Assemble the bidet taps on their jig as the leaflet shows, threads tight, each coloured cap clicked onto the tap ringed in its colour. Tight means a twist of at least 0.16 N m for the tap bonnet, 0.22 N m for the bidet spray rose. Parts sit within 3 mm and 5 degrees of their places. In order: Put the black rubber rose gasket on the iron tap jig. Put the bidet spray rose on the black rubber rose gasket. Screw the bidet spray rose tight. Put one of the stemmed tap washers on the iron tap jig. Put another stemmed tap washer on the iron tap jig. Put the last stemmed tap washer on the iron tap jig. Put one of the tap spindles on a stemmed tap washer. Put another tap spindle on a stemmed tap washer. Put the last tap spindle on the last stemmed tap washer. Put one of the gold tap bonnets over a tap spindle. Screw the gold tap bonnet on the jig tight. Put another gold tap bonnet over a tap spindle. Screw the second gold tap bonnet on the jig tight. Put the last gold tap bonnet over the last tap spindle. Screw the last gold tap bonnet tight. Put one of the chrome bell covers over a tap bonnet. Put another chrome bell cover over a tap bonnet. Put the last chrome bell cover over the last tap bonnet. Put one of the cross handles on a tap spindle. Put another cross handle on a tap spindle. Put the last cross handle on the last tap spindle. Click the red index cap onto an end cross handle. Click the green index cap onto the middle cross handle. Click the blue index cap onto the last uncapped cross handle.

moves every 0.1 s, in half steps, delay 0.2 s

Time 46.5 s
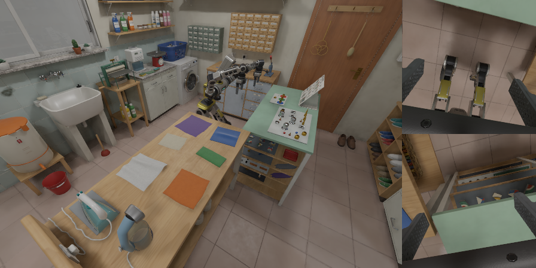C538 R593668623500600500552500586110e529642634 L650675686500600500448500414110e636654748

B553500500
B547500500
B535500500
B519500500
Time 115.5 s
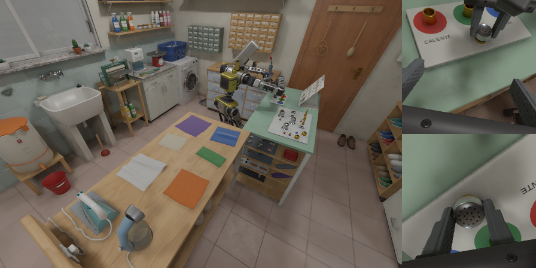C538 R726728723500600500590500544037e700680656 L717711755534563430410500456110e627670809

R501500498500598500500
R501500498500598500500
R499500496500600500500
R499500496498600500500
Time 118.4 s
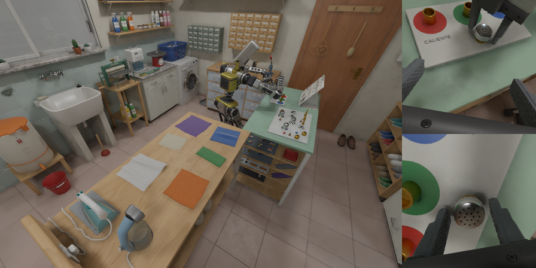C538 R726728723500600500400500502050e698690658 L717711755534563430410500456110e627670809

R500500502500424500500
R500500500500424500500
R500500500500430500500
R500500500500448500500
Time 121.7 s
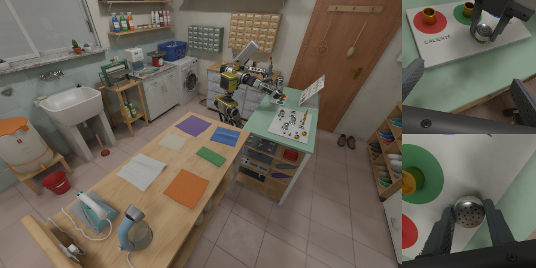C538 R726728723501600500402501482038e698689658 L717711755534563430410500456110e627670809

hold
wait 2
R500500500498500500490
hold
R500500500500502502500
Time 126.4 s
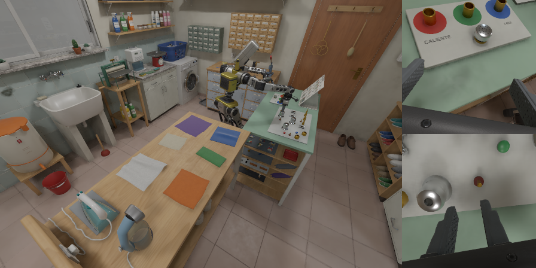C538 R699711606500600500460500408030e628644602 L717711755534563430410500456110e627670809

R499548494500500500495
R500540500
R500526502e503512497
R500512502
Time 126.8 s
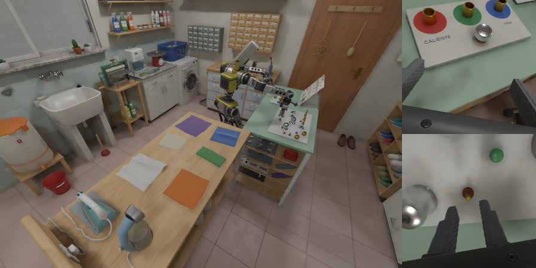C538 R698721604500600500461500408028e629645602 L717711755534563430410500456110e627670809

R500504500
hold
R500500500
hold
hold
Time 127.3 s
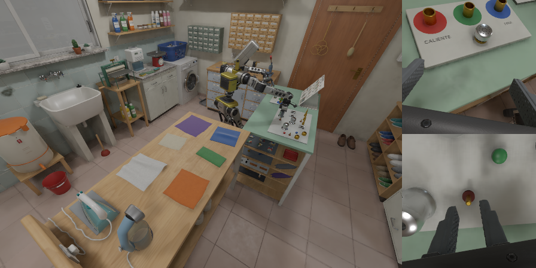C538 R698722604500600500461500408028e629647601 L717711755534563430410500456110e627670809

R502506500500500500496
R502514500
R502522500500500500496
R502524500
R502520500500500500497
R500514500
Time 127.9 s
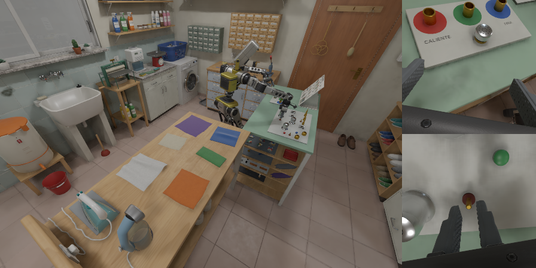C538 R699725604500600500461500408021e630647601 L717711755534563430410500456110e627670809

R500508500
hold
hold
R500500500500500500496
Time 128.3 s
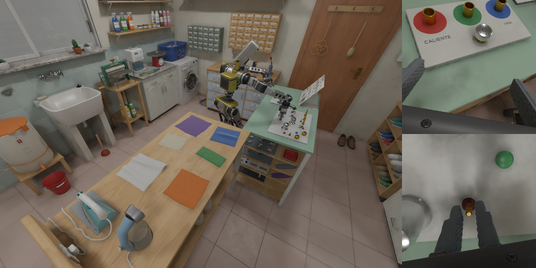C538 R699729604500600500461500408018e632648601 L717711755534563430410500456110e627670809

hold
R500500500500500500497
hold
R500500500500500500497
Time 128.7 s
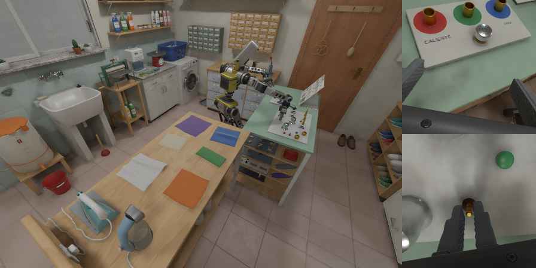C538 R699729604500600500461500408014e632648601 L717711755534563430410500456110e627670809

hold
R500500500500500500497
hold
hold
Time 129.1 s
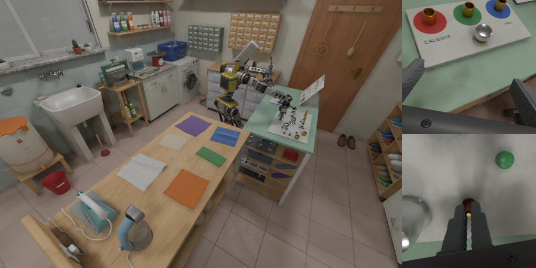C538 R699729604500600500461500408007e632648601 L717711755534563430410500456110e627670809

R500486500
R500470500
R500452500
R503438505500498500500e486492501
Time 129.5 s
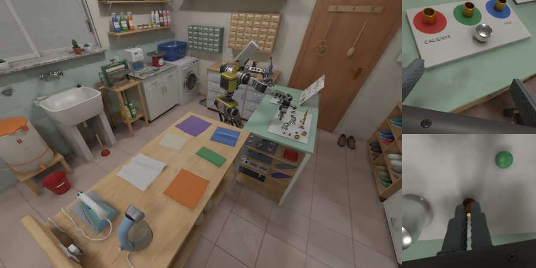C538 R699726603500600500460500408007e631647601 L717711755534563430410500456110e627670809

R510432524500494500500
R520438547500488500500
R527462567500482500500
R532486581500478500500
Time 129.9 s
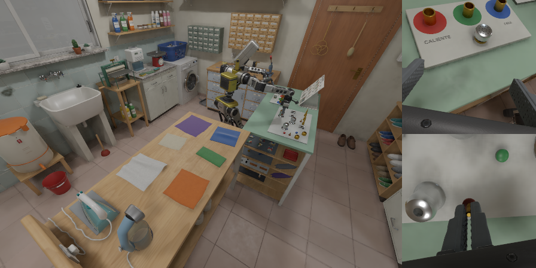C538 R700713607500600500463500407007e629645602 L717711755534563430410500456110e627670809

R536496586500476500500
R536498586500476500500e561518503
R538498587500476500500e565524506
R541498589500476500500
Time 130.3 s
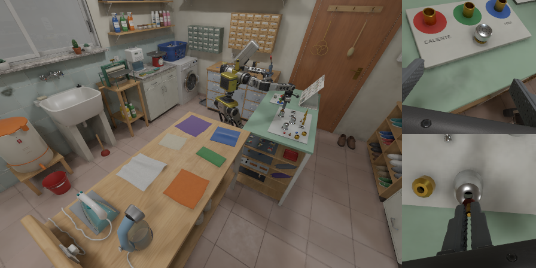C538 R709709627500600499482499402007e641646602 L717711755534563430410500456110e627670809

R538498587500478502500
R536496586502478500500
R538498585502476500500
R538498585500476500500
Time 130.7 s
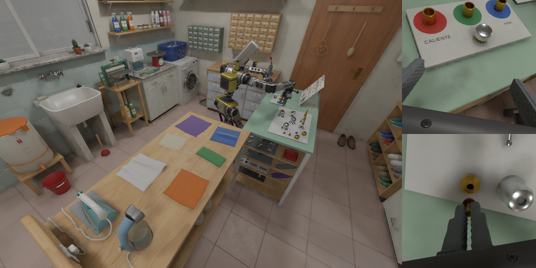C538 R716709644500600499497499400007e654650605 L717711755534563430410500456110e627670809

R538500585500476500500
R537500583500476500500
R537498583500476500500
R537498583500478500500
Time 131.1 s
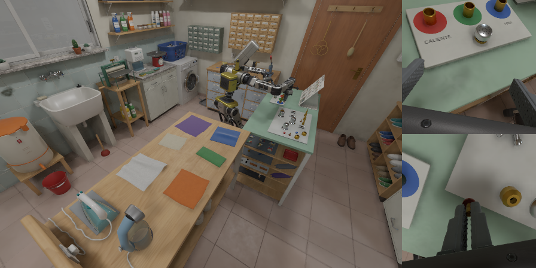C538 R726708665500600500518500402007e675660614 L717711755534563430410500456110e627670809

R539496583500478498500e564530565
R540494585501476498500
R538496585502476500500
R536498588500476500500
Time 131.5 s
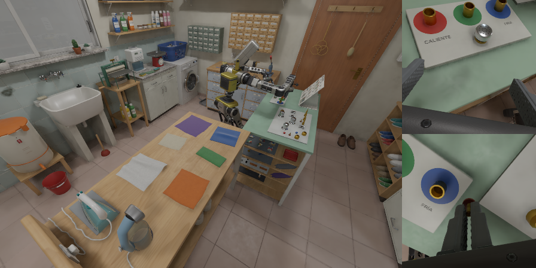C538 R733708681500600499533499406007e686666625 L717711755534563430410500456110e627670809

R537498590500476500500
R535498590500476498500
R536498588500478498500
R538496585500478500500
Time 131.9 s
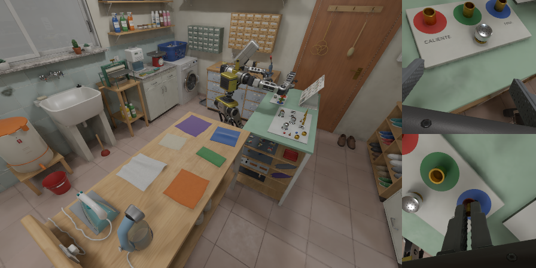C538 R741707700500600500550500413007e697671643 L717711755534563430410500456110e627670809

R535498584500476500500
R533500582501476498500
R531504577501478498500
R529510567500478498500
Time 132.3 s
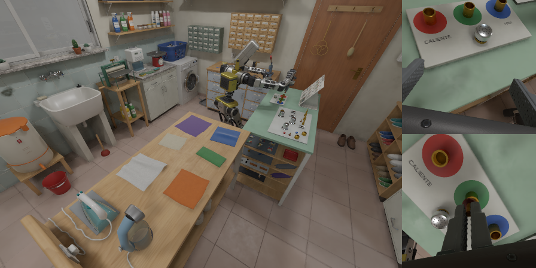C538 R750707722500600500566500425007e704669669 L717711755534563430410500456110e627670809

R525522549500486498500
R516532531502494500500
R509540512
R505542503
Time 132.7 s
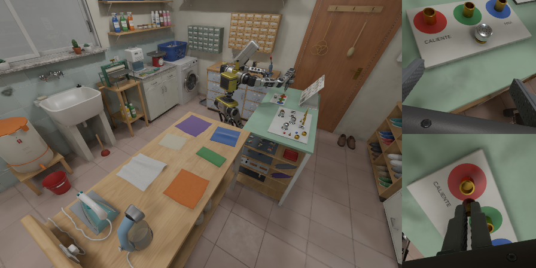C538 R754710732500600499574500432007e704667682 L717711755534563430410500456110e627670809

R502534500
R502526500
hold
R500504500
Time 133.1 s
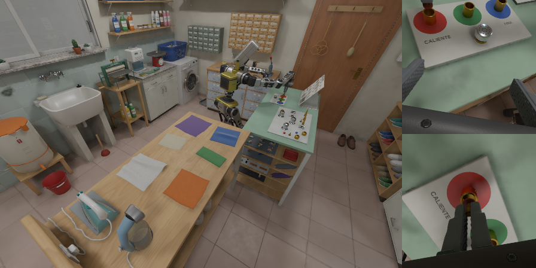C538 R755718733500600500574500433007e704671684 L717711755534563430410500456110e627670809

hold
R500500500
hold
R500502502
R499506502
R498508500
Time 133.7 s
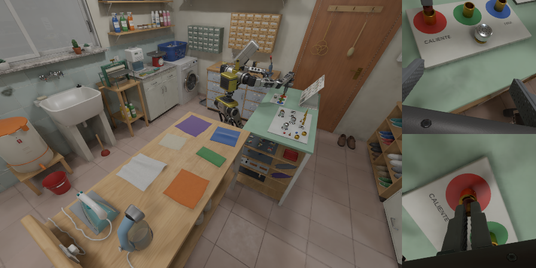C538 R755719733500600500574500432007e704671684 L717711755534563430410500456110e627670809

R498506499
hold
hold
hold
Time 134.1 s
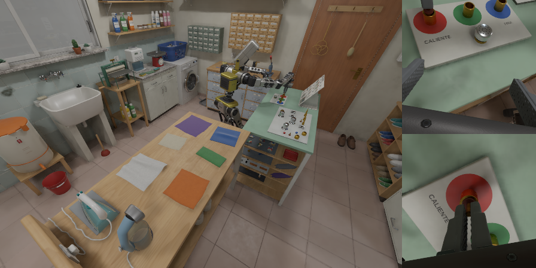C538 R755720733500600500574500432007e704672683 L717711755534563430410500456110e627670809

R500502500
R498504499
R498508499
R500512498
R502514500
R502514500
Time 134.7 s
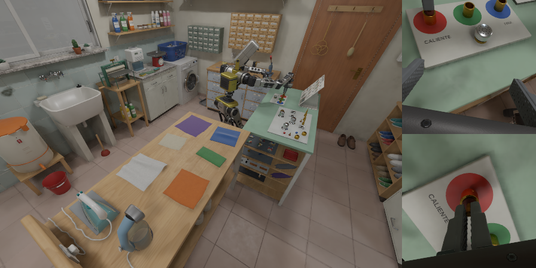C538 R755721733500600500574500433007e703673683 L717711755534563430410500456110e627670809

R498512500
R498512500
hold
hold
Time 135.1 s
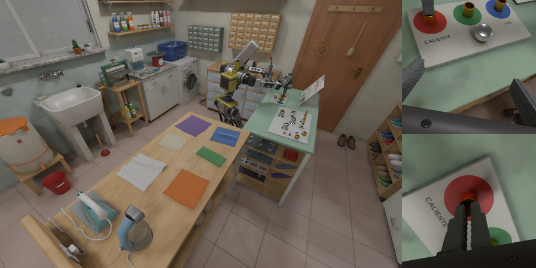C538 R755724733500600500574500432007e703674683 L717711755534563430410500456110e627670809

hold
R500500500500500500509
hold
hold
hold
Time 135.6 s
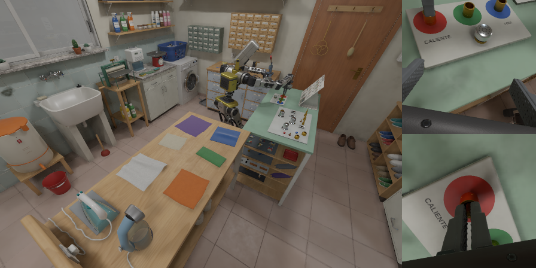C538 R755725733500600500574500432009e703674683 L717711755534563430410500456110e627670809

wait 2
R500490500
R502474500
R502452500
R500438498
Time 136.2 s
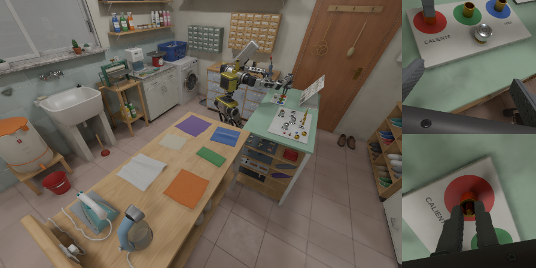C538 R755722733500600500574500433016e703673683 L717711755534563430410500456110e627670809

R500426490
R500424473
R497448447500498500500
R495476423500496500504
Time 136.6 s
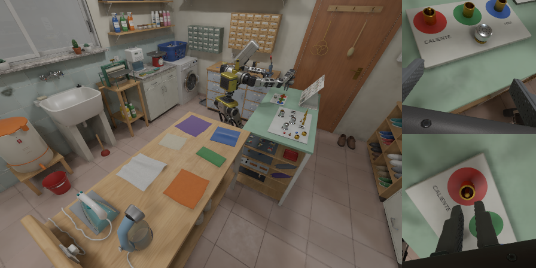C538 R755709732500600500574500432016e704668682 L717711755534563430410500456110e627670809

R494490411
R494494409498498500500
R494498409498496500500
R496500408500496502500
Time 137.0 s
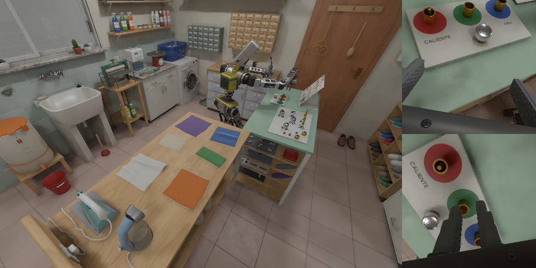C538 R754703712501600500575499434020e704667663 L717711755534563430410500456110e627670809

R493500407500496502500
R493500407500496500503
R492500409
R492500409500498500497
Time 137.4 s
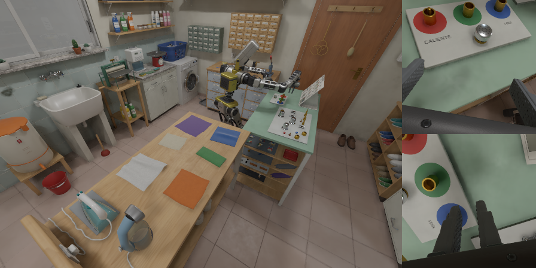C538 R752703694501600500577500436020e701667650 L717711755534563430410500456110e627670809

R491500407500496502500
R493498405
R495496404498496500500
R495496404
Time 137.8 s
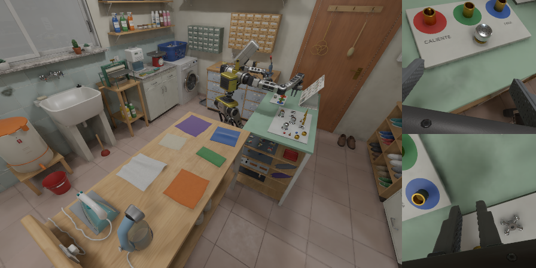C538 R750703671500600500579500438020e692666633 L717711755534563430410500456110e627670809

R495496406500498500500
R496496408500496500505
R494496409500496500500
R494496411
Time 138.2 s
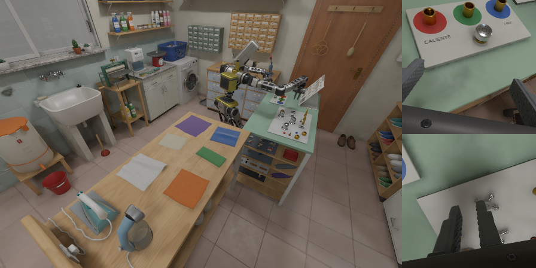C538 R749702653500600500580500440020e686664625 L717711755534563430410500456110e627670809

R494498411500498500497
R494498409500496500500
R494498409498496500500
R494498411498496500500
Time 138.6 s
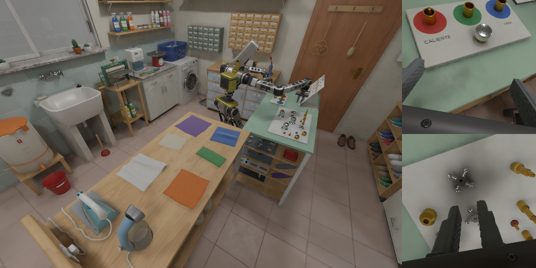C538 R748701631500600500582500442022e678661617 L717711755534563430410500456110e627670809

R494498411
R494498411500498500500
R495504415500496500505
R495512423
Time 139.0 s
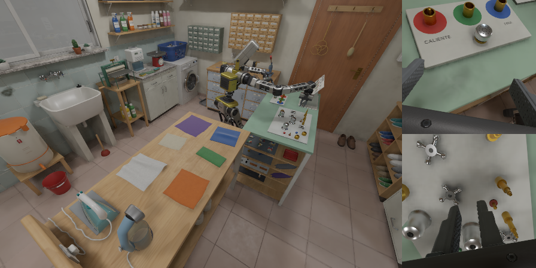C538 R747701613500600500583500444022e676660616 L717711755534563430410500456110e627670809

R498526443498498499497
R501540465
R504550483
R506554492500500500500
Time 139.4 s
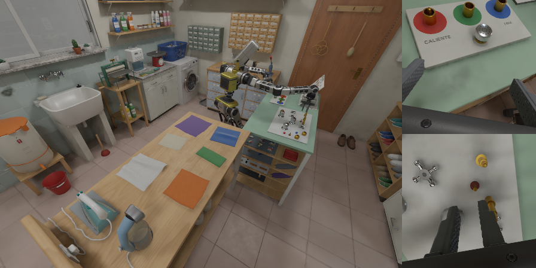C538 R746706598500600500584499446024e676660616 L717711755534563430410500456110e627670809

R505552497
R506548499
R504538499
R502524500
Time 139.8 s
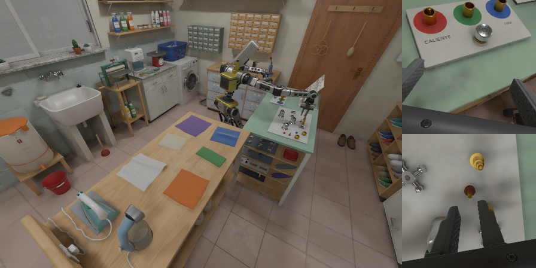C538 R747718597500600500584500446024e678662617 L717711755534563430410500456110e627670809

R500512498
hold
hold
hold
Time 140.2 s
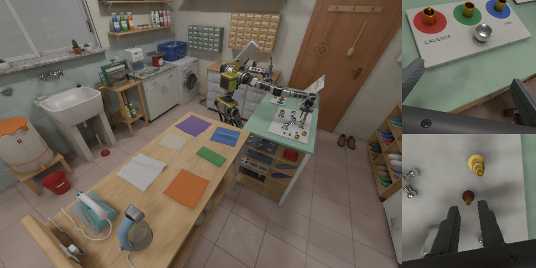C538 R747721596500600500584500446024e678663617 L717711755534563430410500456110e627670809

R500508500500500500503
R500516500500500500496
R498524500500500500496
R498526500
R498522500500500500496
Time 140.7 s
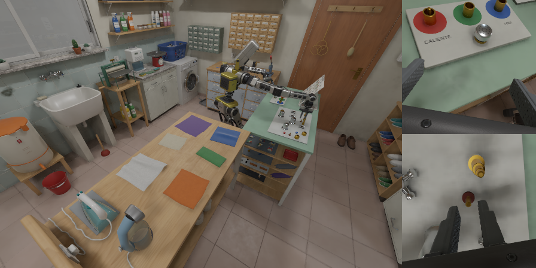C538 R747723596500600500584500446020e678663617 L717711755534563430410500456110e627670809

R500518500
hold
hold
hold
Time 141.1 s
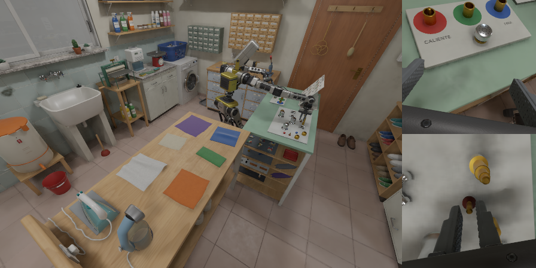C538 R747728597500600500584500446019e678664617 L717711755534563430410500456110e627670809

R500500500500500500496
hold
R500500500500500500496
hold
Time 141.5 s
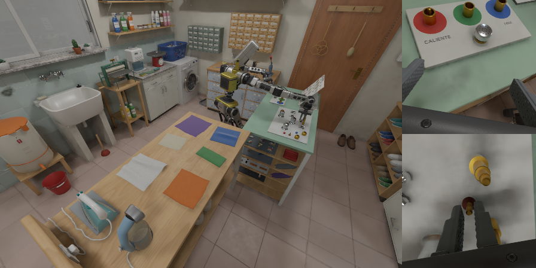C538 R747728597500600500584500446015e678664617 L717711755534563430410500456110e627670809

R500500500500500500497
hold
R500500500500500500497
hold
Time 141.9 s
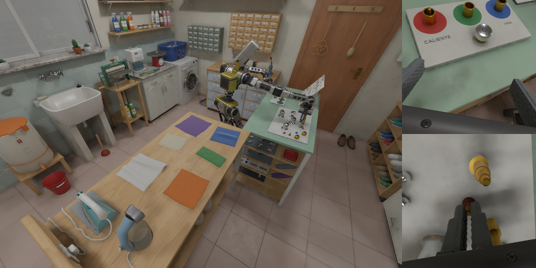C538 R747728597500600500584500446008e678664617 L717711755534563430410500456110e627670809

hold
hold
R500488500
R500472500
R498452500
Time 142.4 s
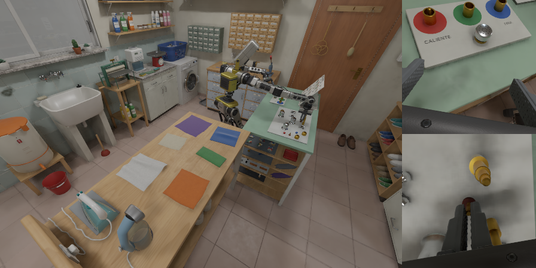C538 R747728597500600500584500446007e678664617 L717711755534563430410500456110e627670809

R499438504
R498434525500504500500
R497444552500506500500
R496466575500508502500
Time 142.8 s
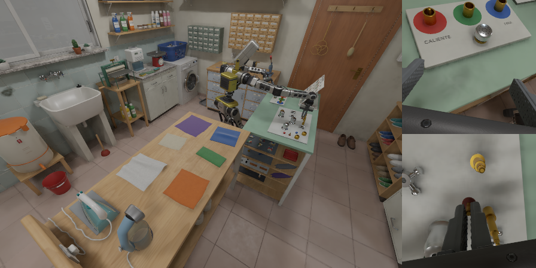C538 R747717598501600500584499446007e677662616 L717711755534563430410500456110e627670809

R497488587500510502500
R497500596500512500500
R495500596500512500500
R495498596502510500500
